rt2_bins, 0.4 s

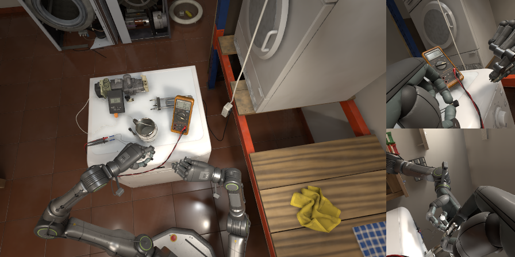R 492 322 66, -2 90 -43, -60 33 73, 0, tips 19 46 148, 19 67 149, 8 54 75, -12 51 67, -26 49 60. L 454 435 60, 45 -26 -86, -89 -2 -46, 0, tips 21 -45 127, 22 -67 129, 8 -53 77, -12 -50 69, -26 -49 62. Camera 372 153 965, 31 22 -93, 59 -81 1

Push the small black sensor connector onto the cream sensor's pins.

0 128 128 128 128 128 128 255 128 128 128 128 128 128 128 128 128 128 128 128 128 128 128 153 102 120 106 102 140 255 128 128 128 128 128 128 128 128 128 128 128 128 128 128 128
